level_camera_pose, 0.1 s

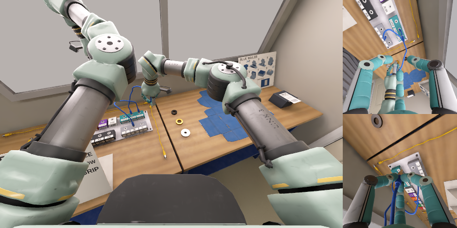R -116 417 494, -14 97 21, -63 7 -77, 7, tips 0 -13 144, 9 5 143, -9 7 143. L -277 242 504, 16 98 14, -44 -6 89, 38, tips 0 27 147, 23 -13 146, -23 -14 147. Base. Head 0 46. Camera 623, -1 72 69, 100 1 0
R471604374486597521437507423007t500500500i500500500m500500500 L431561376516598514456494589038t500500500i500500500m500500500 B500500500 E500500

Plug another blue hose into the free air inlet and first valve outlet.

R470604373487597521437508423022t500525484i472483474m528482475 L429561375516598514456494589038 B487535510
